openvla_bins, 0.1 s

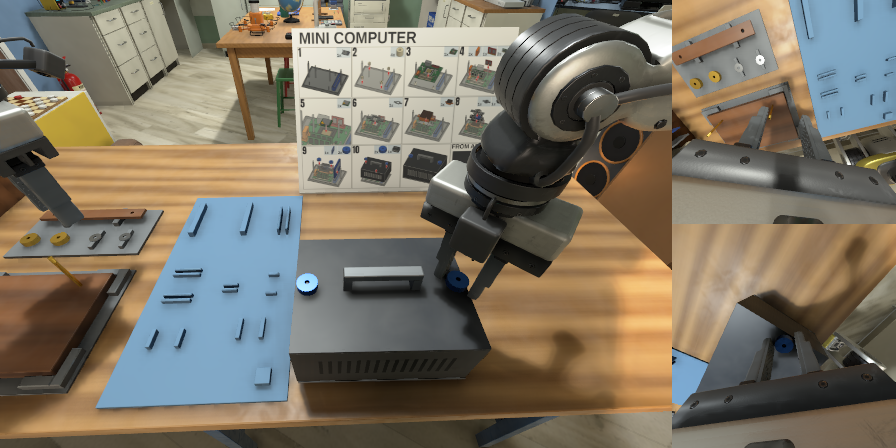R 141 59 323, 0 72 70, 74 47 -48, 30. L -334 -21 340, 0 72 70, 87 34 -35, 44. Base. Head -6 45. Camera 371, 0 -71 -70

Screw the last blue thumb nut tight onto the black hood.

128 129 128 128 100 100 70 128 128 128 128 128 128 101 128 128 128 128 128
